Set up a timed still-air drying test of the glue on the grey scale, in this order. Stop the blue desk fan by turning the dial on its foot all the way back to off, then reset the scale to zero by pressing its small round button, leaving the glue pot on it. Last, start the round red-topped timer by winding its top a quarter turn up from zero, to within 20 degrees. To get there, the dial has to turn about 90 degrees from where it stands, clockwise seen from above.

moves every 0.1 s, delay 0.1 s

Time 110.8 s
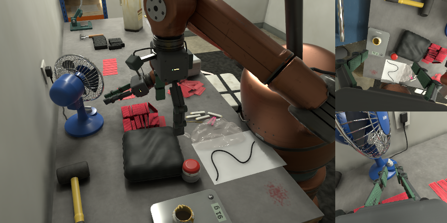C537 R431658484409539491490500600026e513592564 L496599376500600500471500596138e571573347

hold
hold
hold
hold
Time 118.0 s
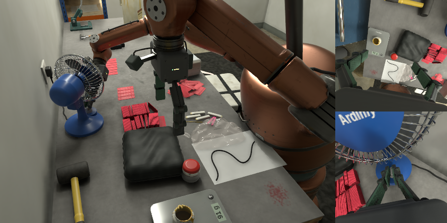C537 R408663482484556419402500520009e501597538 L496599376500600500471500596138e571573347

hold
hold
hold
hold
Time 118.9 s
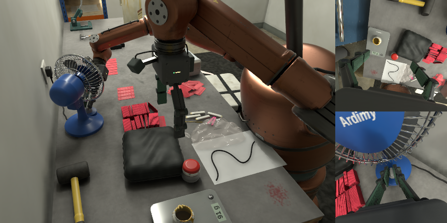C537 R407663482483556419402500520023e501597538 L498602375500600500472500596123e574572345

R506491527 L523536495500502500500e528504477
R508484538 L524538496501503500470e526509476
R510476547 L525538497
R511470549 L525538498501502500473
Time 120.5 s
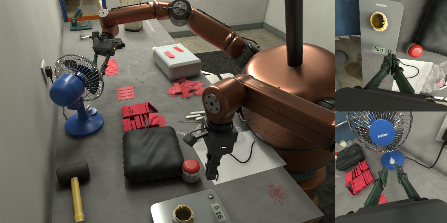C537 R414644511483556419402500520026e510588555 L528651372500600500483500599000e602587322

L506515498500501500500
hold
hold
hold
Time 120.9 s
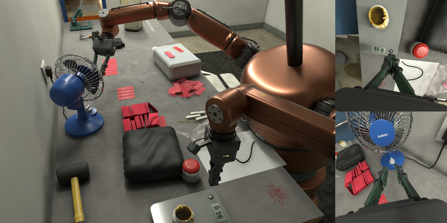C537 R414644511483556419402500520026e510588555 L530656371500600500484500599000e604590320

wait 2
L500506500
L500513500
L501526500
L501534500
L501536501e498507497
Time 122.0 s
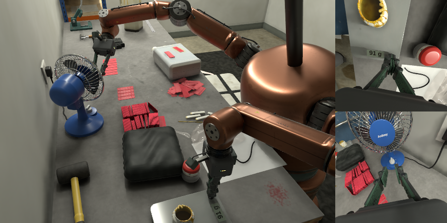C537 R414645511483556419402500520026e510588555 L530671371501600500484500599000e602593319

L501510500
L501507500
hold
hold
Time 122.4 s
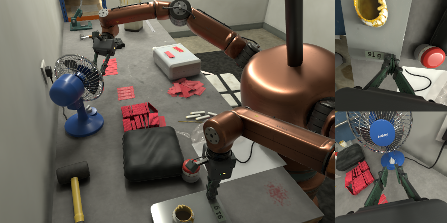C537 R414644511483556419402500520026e510588555 L530673371500600500484500599000e601594319

L501498500
L501489500500500500514
L500473502500500500508
L498458505500500500526
L495453509
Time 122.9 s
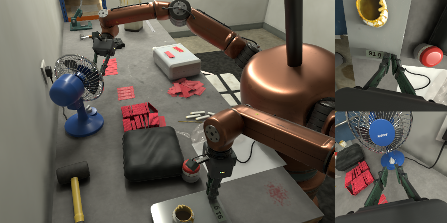C537 R414645511483556419402500520026e510588555 L530668371500600500484500599014e602592320

L492457514500500500530e490482510
L488468521e482482513
L485479526500500500534
L481490532
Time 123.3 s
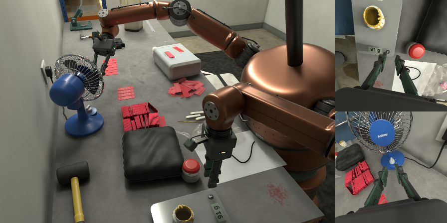C537 R414644511483556419402500520026e510588555 L527655375500600500484500599034e600588322

L479498535500500500532
L478502537
L479505537500500500521
L482505532e470494518
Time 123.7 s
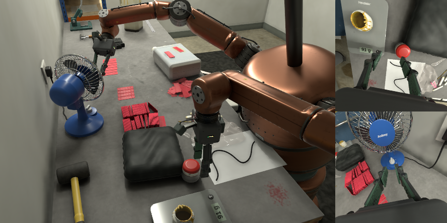C537 R414644511483556419402500520026e510588555 L521653387500600500484500599070e588585328

L486504524e479493515
L492502514
hold
hold
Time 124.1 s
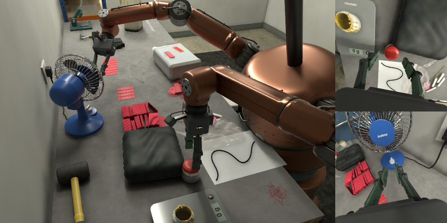C537 R414644511483556419402500520026e510588555 L515654396500600499484501599082e579583334

hold
hold
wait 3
L501502500
hold
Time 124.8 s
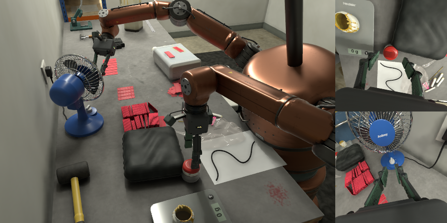C537 R414645511483556419402500520026e510588555 L515654396500600500484500599082e579583334

hold
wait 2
L501504500
L501509499500500500497
L501517499
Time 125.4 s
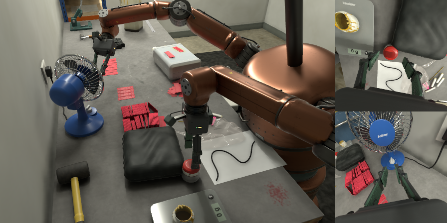C537 R414644511483556419402500520026e510588555 L515655396500600500484500599082e579583334

L501524499500500500495
L501527500
L501526500
L501521500
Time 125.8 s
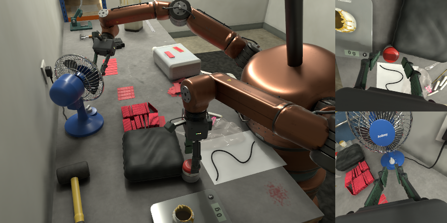C537 R414645511483556419402500520026e510588555 L516662396500600499484501599077e578586333

L500516500
hold
L500505500
hold
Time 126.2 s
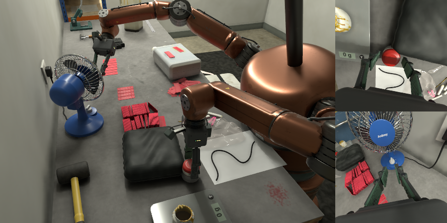C537 R414645511483556419402500520026e510588555 L515667396500600500484501599077e577588332

L501501500501500500491
hold
hold
hold
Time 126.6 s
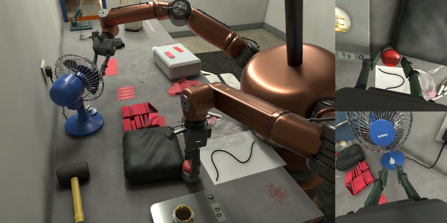C537 R414645511483556419402500520026e510588555 L516667396500600500484500599069e577588332

L500501500500500500486
hold
hold
hold
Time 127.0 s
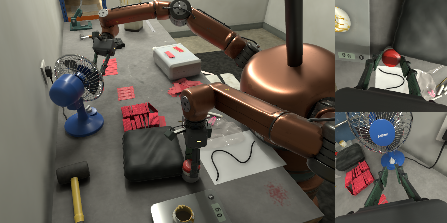C537 R414644511483556419402500520026e510588555 L516667396500600500484500599061e577588332

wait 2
L501501500500500500492
L501503500
L501505500500501500500
L501506500500507500500
R500501500 L501506500500516500500
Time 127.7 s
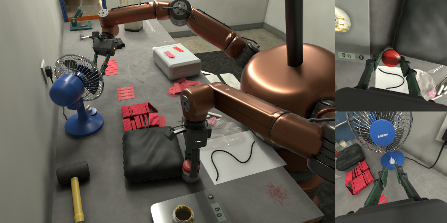C537 R414644511483556419402500520026e510588555 L516667396500600500486500599060e577588332

L500506500500529500500e499503499
L501506500500541500500e499505498
L501506500500552500500e499505498
L501506500500559500500e499507497
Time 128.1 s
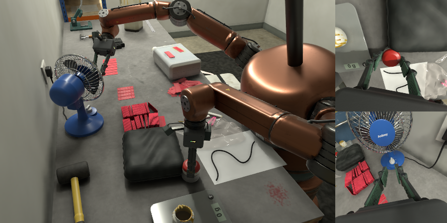C537 R414644511483556419402500520026e510588554 L516667396500600500527500596060e577590331

L501506500500562500500e499509496
L501506500500563500500e498509497
L500506500500560500500
L500506500500556500500
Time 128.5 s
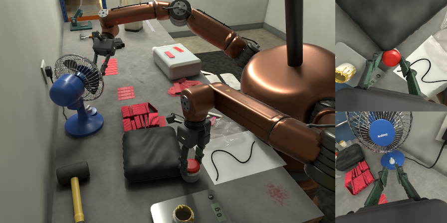C537 R414645511483556419402500520026e510588554 L516667396500600500578500562060e577591331

L500506500500545500500
L500506499500533501500
L500506499500519501500
hold
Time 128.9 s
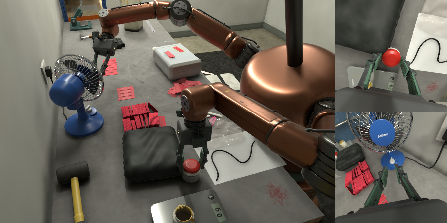C537 R414644511483556419402500520026e510588555 L516667396500600500599500515060e576594330

hold
hold
hold
L500504500500501500515
L500502500
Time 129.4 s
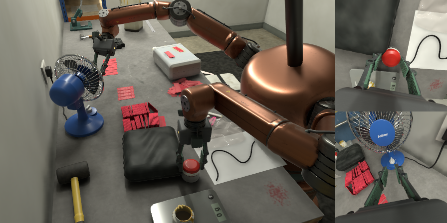C537 R414644511483556419402500520026e510588555 L516667396500600500599500513060e576595330

hold
hold
hold
L500500499500500501503
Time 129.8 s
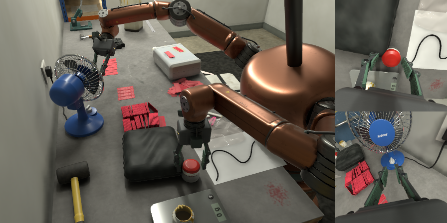C537 R414644511483556419402499520026e510588555 L516667396500600500599500512076e576595330

L501494499
L501484500500500500506e504490502
L502468501e505483505
L504454502499500500506e507477507
